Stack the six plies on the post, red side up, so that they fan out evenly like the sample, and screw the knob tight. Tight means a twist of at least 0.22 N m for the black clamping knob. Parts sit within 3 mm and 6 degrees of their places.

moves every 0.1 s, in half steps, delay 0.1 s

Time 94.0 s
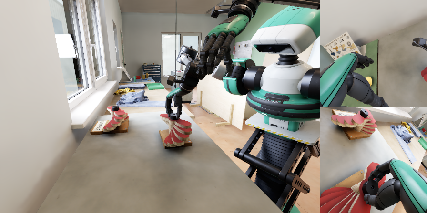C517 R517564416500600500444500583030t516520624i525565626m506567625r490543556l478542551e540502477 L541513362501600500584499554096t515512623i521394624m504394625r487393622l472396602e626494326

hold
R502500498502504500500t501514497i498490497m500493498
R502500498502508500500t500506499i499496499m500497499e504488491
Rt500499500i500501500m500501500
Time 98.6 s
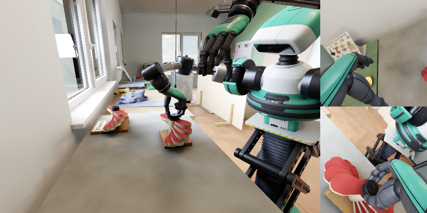C517 R518564416500600500594500534031t515520624i524567625m506567626r490540563l479539557e535514475 L541513362501600500584499554096t515512623i521394624m504394625r487393622l472396602e626494326

R502502500500596502500t501514497i499493498m500491497l501501498
R502502500500608502500t501516497i499492498m500490497r500500497l500500498
R500502500500612500500t502518496m500489496l500500498e522510592
R498502498500612500500t503519496i499493498r500501497l500500498
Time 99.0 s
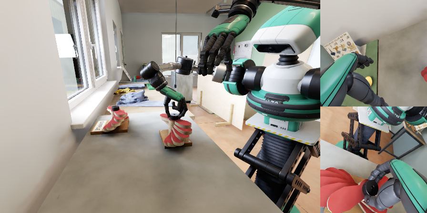C517 R518564415499600500592501460031t514520624i524565625m507566626r490540560l479540554e539516491 L542513362501600500584499554096t515512623i521394624m504394625r487393622l472396602e626494326

R500502500500610500500l500501498
R500502500500610500500e547514589
R500502500500610500500r499501498l500501499
R500502500500608502500
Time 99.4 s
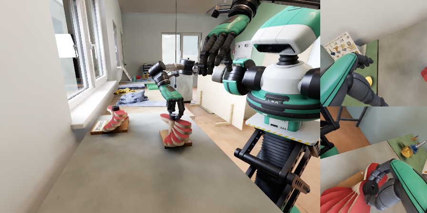C517 R518564415500600501533501406031t514520624i524565625m507566626r490541557l479541552e547518509 L541513362501600500584499554096t515512623i521394624m504394625r487393622l472396602e626495326

R500502502500604502500
R500502502500600502500t504519496r500502499l500501499
R500502502500598500500e519502518
R502502502502598500500
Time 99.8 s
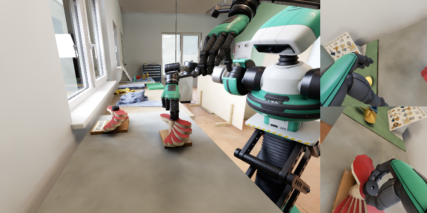C517 R517564415500600500468500405031t514520624i524566625m507567626r490542556l478542551e553522517 L541513362501600500584499554096t515512623i521394624m504394625r487393622l472396602e626494326

R502502502502600500500
R502504500502604500500
R502504500504608501500
R502502502504612501500
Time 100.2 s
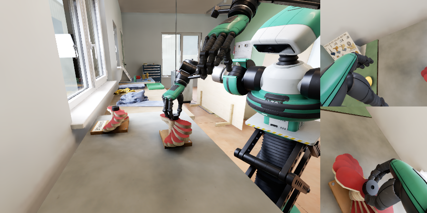C517 R517564415501600499412500453031t515521624i524566625m507567626r490543556l478542551e549515510 L541513363501600500584499554096t515512623i521394624m504394625r487393622l472396602e626494326

R502502502504612501500
R502502500504610501500e463450392
R502502500504610501500e471454390
R502502500504612501500
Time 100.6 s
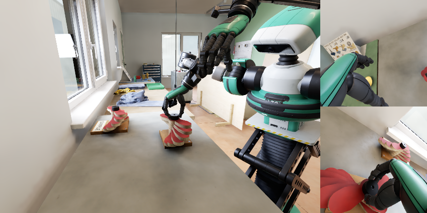C517 R516564415500600499406500533031t515521624i524566625m507567626r490543556l478542551e542505490 L541513363501600500584499554096t515512623i521394624m504394625r487393622l472396602e626494326

R504502501504608499500e486476407
R502502500502574498500
R502500498502530500500
hold
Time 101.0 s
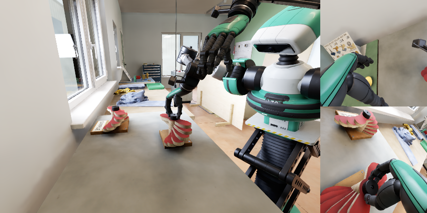C517 R517564416500600500444500583031t515521624i524566625m507567626r490543556l478542551e540502477 L541513362501600500584499554096t515512623i521394624m504394625r487393622l472396602e626494326

Rt503518496i498491497m499488496
Rt503515497i498492498m499490497
R502500498500504500500t501506499i499497499m500496499e503492496
R502500498500508500500t500499500i501500500m501500500e504490493
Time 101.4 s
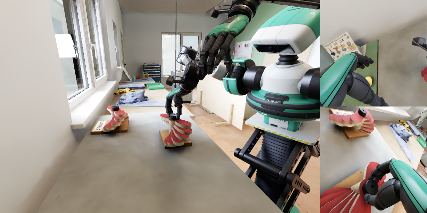C517 R517564416500600500445500584031t516520624i524567625m506567626r490543556l478542551e540501477 L541513363501600500584499554096t515512623i521394624m504394625r487393622l472396602e626494326

Ri501501500m501501500e504490493
R500500498500500498500t500498500i500501500m500502500
R500500498500464498500t500498500i499502500m500502500e508488520
R500502498498418500500t500495500i499505500m500504499
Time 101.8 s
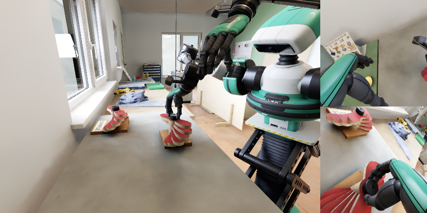C517 R517565415501600500439500579036t515518624i525569625m507570626r490543556l478542551e541499477 L541513362501600500584499554096t515512623i521394624m504394625r487393622l472396602e626494326

R502500500498394500500i499509500m500509499r500499502l500500503
R502498500498390500500t500499500m499508499r500498506l500499504
R500498500498390500500i500504500m499504500r500498504l501497506
R500500498498388500500r500498506l500498503
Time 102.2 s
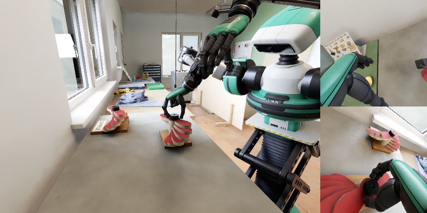C517 R517564415501600500402501521048t515515624i524577625m507578625r490541559l478542554e544506498 L542513362501600500584499554096t515512623i521394624m504394625r487393622l472396602e626494326

R502500498498388500500m500498500r500499505
R502498498498388502500l500500502
R502498500496392501500
R502500502496396499500r500500501
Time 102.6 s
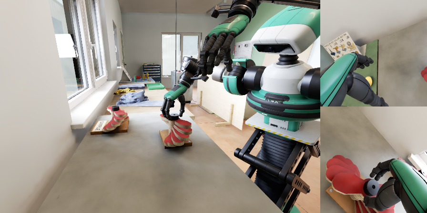C517 R517564415500600501419501442046t515516624i524577625m506577625r490540565l478540557e552519515 L541513362501600500584499554096t515512623i521394624m504394625r487393622l472396602e626494326

R500498502498400500500r500500501l501500501
R500498500498404500500
R500498500496402499500
R500500502496398497500l500499501
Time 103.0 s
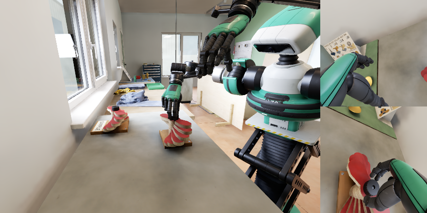C517 R518564415499600501479501402046t515516624i524577625m506577625r490540566l479540558e552522515 L541513362501600500584499554096t515512623i521394624m504394625r487393622l472396602e626494326

R502500502498396498500
R502498500498392498500e457480432
R502498500498388498500
R500498502498388498500e455480411
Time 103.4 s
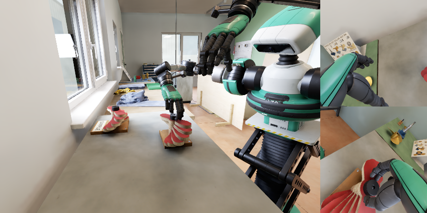C517 R518564415499600500563501423046t515516624i524577625m506577625r490540566l479539559e543518503 L541513363501600500584500554096t515512623i521394624m504394625r487393622l472396602e626494326

R500500502500388498500
R500498502500388498500
R502498500502388498500e477486405
R502500502502390500500e485480413
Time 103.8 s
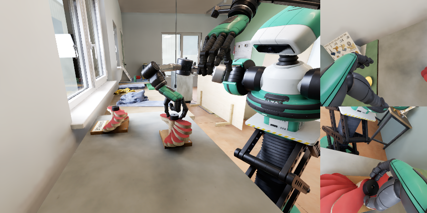C517 R518565416500600499600500495046t515516624i524577625m506577625r490540566l479539559e536516483 L541513362501600500584499554096t515512623i521394624m504394625r487393622l472396602e626494326

R500498502502402500500
R500498502502444498500
R500498500502482498500
hold
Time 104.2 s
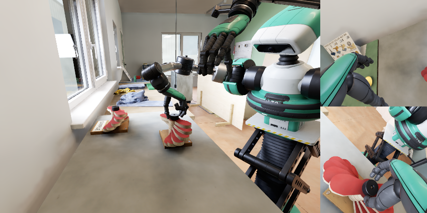C517 R518564416500600499592500539046t515516624i524577625m506577625r490540566l479539559e535515474 L542513362501600500584499554096t515512623i521394624m504394625r487393622l472396602e626494326

hold
Rt500504500i500496500m500496500
Rt500505500i500495500m500495500
Ri500495500m500495500
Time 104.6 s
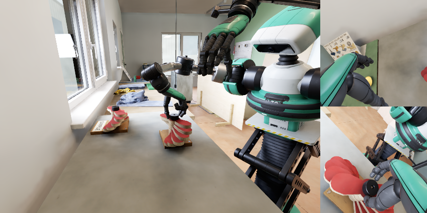C517 R518564416500600500592500539040t515519624i524574625m506574625r490540566l479539559e535514474 L541513362501600500584499554096t515512623i521394624m504394625r487393622l472396602e626494326

Rt500504500i500495500m500495500
Rt500499500i500495500m500495500
Ri500495500m500495500
Ri500495500m500499500
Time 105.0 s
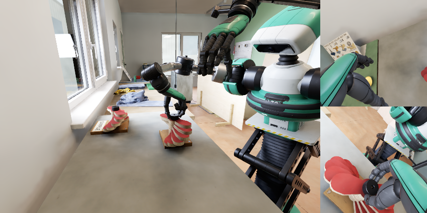C517 R517564416500600500592500539035t515519624i524569626m506569626r490540566l479539559e535514474 L541513362501600500584499554096t515512623i521394624m504394625r487393622l472396602e626494326

Ri500494500
Rt500508499i499497499m500496499
Rt501517497i498493498m500491497r500500497l501501498
R500500500t502525494i498489496m499488495
Rt501519496i499490497m500491497r500500497l501501497
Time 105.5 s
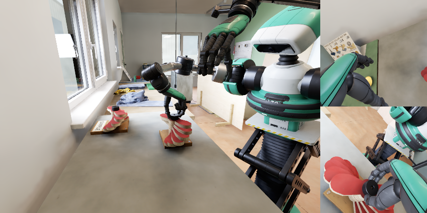C517 R518564416500600500592500539032t515521624i524567626m506567625r490540565l479539558e535515474 L541513362501600500584499554096t515512623i521394624m504394625r487393622l472396602e626494326

R502500500500512500500r500500497l500500498
R502500500500554502500m500491497r500500497l500500498e504496531
R502500498500592502500r500500497l500500498
R502500498500606500500t502521495m499490496r500500497l500501498
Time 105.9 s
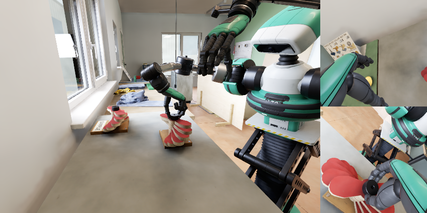C517 R518564416499600500599501513031t515521624i524566625m507567625r490540561l479540555e536514481 L541513362501600500584499554096t515512623i521394624m504394625r487393622l472396602e626494326

R500500498500608500500t503524494i498489497m499489496l500501498e521508586
R500500498500610500500t503527492i498488496m499488495r500501497l500501498 Le498504500
R500500498500610500500l500501498e538510594
R500500498498610500500l500501498
